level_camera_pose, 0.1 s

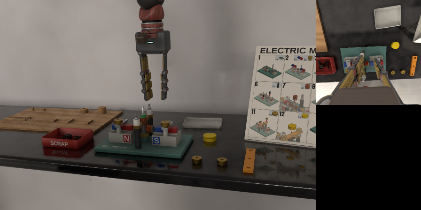R -17 223 993, 0 100 0, 95 0 -31, 35. Camera 376, -1 26 97, 100 5 0
R496556498500600500595500469035

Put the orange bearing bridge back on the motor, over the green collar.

R507556490500600500595500469035
